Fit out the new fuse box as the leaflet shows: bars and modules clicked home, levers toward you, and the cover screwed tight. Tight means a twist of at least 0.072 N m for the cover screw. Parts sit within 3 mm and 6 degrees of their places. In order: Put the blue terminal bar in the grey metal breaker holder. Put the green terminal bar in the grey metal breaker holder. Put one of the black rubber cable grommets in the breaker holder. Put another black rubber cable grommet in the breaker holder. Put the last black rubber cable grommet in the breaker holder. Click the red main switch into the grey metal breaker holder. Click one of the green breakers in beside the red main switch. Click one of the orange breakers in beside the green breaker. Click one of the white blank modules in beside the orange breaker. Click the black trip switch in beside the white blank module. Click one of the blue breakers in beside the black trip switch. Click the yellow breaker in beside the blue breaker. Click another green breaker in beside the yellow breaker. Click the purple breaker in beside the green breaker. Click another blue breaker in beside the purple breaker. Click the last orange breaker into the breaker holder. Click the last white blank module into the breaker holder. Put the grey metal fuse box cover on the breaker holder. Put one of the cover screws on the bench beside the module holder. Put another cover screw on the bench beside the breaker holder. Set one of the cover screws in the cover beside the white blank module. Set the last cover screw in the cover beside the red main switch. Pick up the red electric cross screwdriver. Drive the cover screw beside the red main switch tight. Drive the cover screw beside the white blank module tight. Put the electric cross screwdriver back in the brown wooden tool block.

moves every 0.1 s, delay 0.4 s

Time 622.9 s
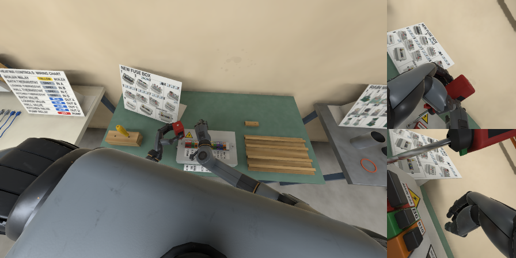C563 R516667338526566571462440570010t517533624i525560624m506560625r487540567e577617238 L482636318589498546546500411036t517483624i526431624m506431625r485431621e387585261 E517563

Li499521493r499504499
Li499521493r499504499
Li499521493r499504499
Li499520493m500510497r499503500
Li499521493r499504500
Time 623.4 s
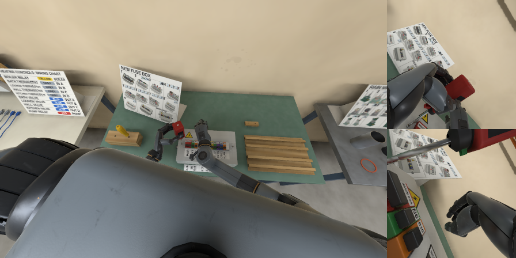C563 R516667338526566571462440570010t517533624i525560624m506560625r487540567e577617238 L482636318589498545545500411036t517483624i526431624m506431625r485430621e387585261 E517563

Li499521493r499504499
Li499521493r499505499
Lr499505499
Lr499504499
Lr499504499
